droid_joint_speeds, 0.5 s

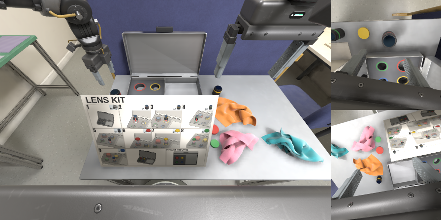R joints 144 29 -90 123 -84 53 -172, 346 -173 380, 0 0 -100, 0 100 0, 110. L joints 121 25 -128 88 -67 29 44, 583 268 172, 0 0 -100, 97 -26 0, 80. Torso joints 661. Base. Head 0 54. Camera 123 0 547, 58 0 -81, 0 -100 0

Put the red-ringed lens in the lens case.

[0.00, 0.00, 0.00, 0.00, 0.00, 0.00, 0.00, 0.00, -0.18, 0.00, -0.02, -0.06, 0.09, -0.13, -0.02, 0.31, 0.000, 0.000, 0.000, 0.000, 0.00, 0.00]
